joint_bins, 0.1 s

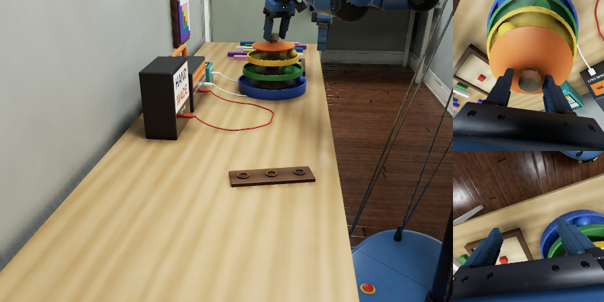R joints -10 19 84 0 -103 -22, 545 -134 142, 0 0 -100, -53 85 0, 94. L joints -17 23 86 -1 -94 3, 603 63 193, 25 -5 -97, 23 97 1, 52. Torso joints 796. Base. Camera -413 1171 495, 68 -59 -44, -66 -75 -1

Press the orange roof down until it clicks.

128 128 128 128 128 128 255 128 128 126 128 130 128 140 128 128 128 128
